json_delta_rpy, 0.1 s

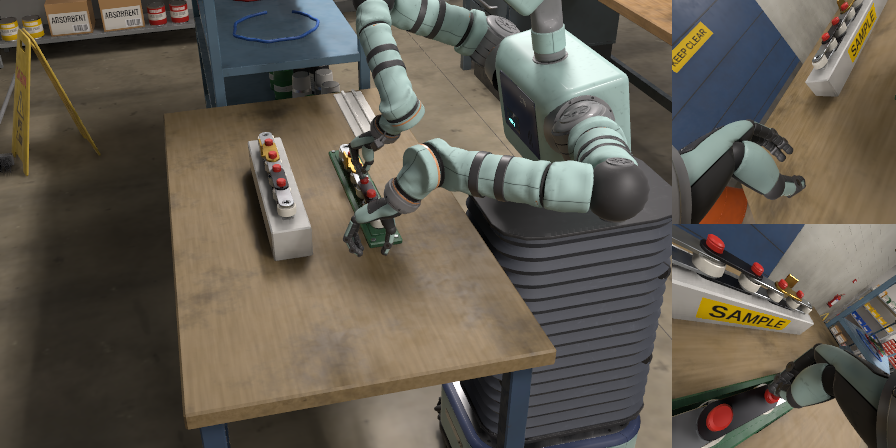R 435 -74 73, 1 1 -100, 58 -82 0, 0, tips 13 40 103, 19 37 103, 5 40 102. L 504 302 133, 0 0 -100, -94 34 0, 30, tips 13 -18 104, 20 -61 106, 5 -61 105. Base. Camera 771 1465 936, -15 -83 -53, -98 20 -4

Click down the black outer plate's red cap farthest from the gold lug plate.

{"right": {"position": {"x": 0.0, "y": -0.1, "z": -0.3}}, "left": {"position": {"x": 0.4, "y": -0.4, "z": -0.5}}}
